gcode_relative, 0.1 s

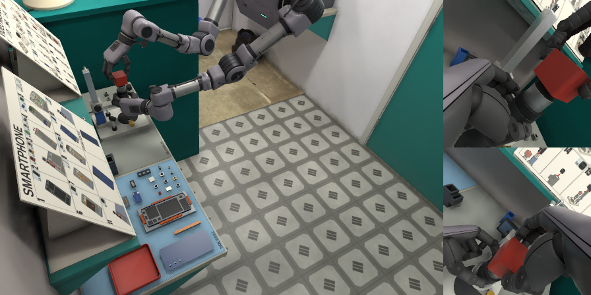R 645 -152 1099, 3 -2 -100, 100 6 3, 46, tips 14 16 124, 23 79 125, 5 77 126, -12 43 56, -28 40 51. L 648 -146 1007, -12 -97 -23, -99 13 -2, 37, tips 15 -21 124, 23 -74 125, 5 -74 125, -12 -43 56, -28 -40 51. Base. Camera 977 945 1857, -43 -53 -73, -81 59 5

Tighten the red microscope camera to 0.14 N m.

T1 G91 G1 X-0.5 Y0.8 Z0.3 A-0.2 B0.0 C2.3 S48.7
T1 M100 (thumb) 0.0 -2.0 0.0
T1 M100 (index) 0.0 2.2 0.9
T1 M100 (middle) 0.0 1.2 0.6
T2 G91 G1 X0.0 Y0.0 Z0.0 A0.0 B0.0 C0.0 S22.7
